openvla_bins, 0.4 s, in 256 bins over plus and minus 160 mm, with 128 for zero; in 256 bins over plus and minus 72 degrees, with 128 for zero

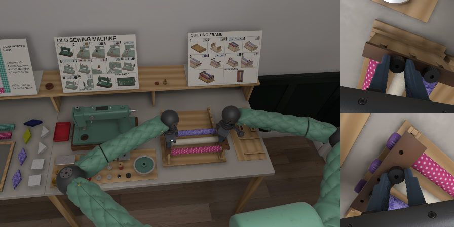R 282 132 1499, -5 61 79, -54 65 -53, 23. L -11 155 1465, -4 62 78, -24 -77 60, 24. Base. Camera 1391, 4 -62 -78

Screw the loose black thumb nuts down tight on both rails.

127 128 127 125 177 191 35 128 128 128 124 177 190 35 128 128 128
